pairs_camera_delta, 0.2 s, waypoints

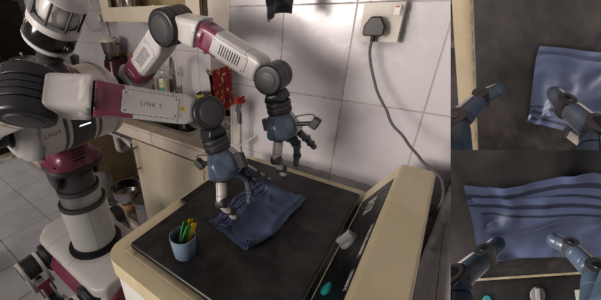R 38 130 665, 36 90 26, 55 -42 72, 47, tips 0 -33 145, 23 101 130, 0 32 147, -23 101 131. L 169 41 744, 24 91 35, -61 42 -67, 47, tips 0 33 145, 23 -103 129, 0 -32 147, -23 -101 131. Camera 459, -3 -89 -46

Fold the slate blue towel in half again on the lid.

R: position x=+10 y=+6 z=+12 rotation rx=-1.0 ry=+5.0 rz=+1.2 thumb thumb_x=+0 thumb_y=+0 thumb_z=+0 index index_x=+0 index_y=+1 index_z=-1 middle middle_x=+0 middle_y=+0 middle_z=+0 ring ring_x=+0 ring_y=+2 ring_z=-2 | L: position x=+10 y=+9 z=-17 rotation rx=-0.3 ry=+1.4 rz=+0.0 thumb thumb_x=+0 thumb_y=+0 thumb_z=+0 index index_x=+0 index_y=+0 index_z=+0 middle middle_x=+0 middle_y=+1 middle_z=+0 ring ring_x=+0 ring_y=-2 ring_z=-2
